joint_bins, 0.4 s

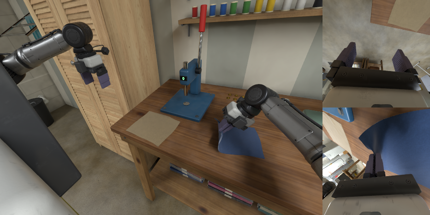R joints 65 36 -65 82 103 -82 21, 570 -150 851, -18 56 -80, 25 -76 -59, 3. L joints 104 66 -83 122 106 -104 58, 406 315 1052, 0 0 -100, 0 -100 0, 94. Torso joints 314. Camera 90 -219 1272, 67 49 -56, 53 -84 -11

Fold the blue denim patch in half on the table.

134 139 131 100 142 111 96 15 128 128 128 128 128 128 128 255 128
